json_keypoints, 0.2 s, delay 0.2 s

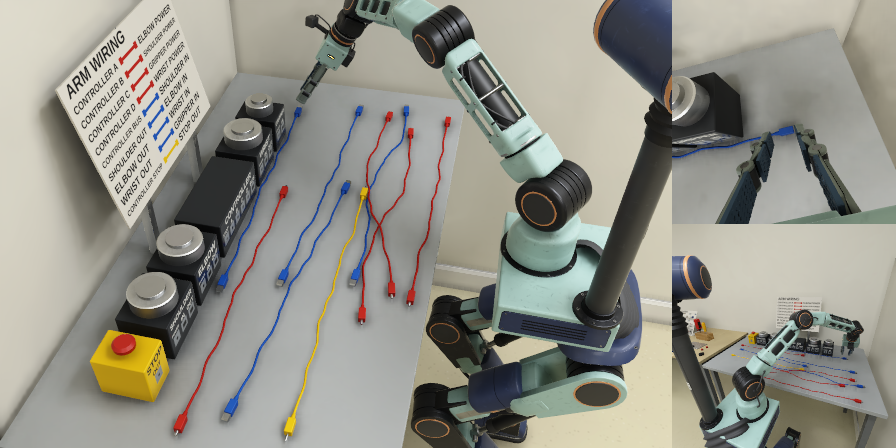R 629 -419 77, 50 2 -87, 4 -100 0, 36. Base. Camera 188 1059 1055, 17 -71 -68, -97 -24 0
{"arm": {"points": [568.8, -421.7, 180.8, 627.4, -391.2, 76.8, 629.8, -447.0, 76.8]}, "base": [0.0, 0.0, 0.000]}

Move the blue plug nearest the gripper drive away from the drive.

{"arm": {"points": [568.4, -421.8, 171.6, 627.1, -391.4, 67.6, 629.4, -447.3, 67.7]}, "base": [-0.1, -0.3, 0.000]}
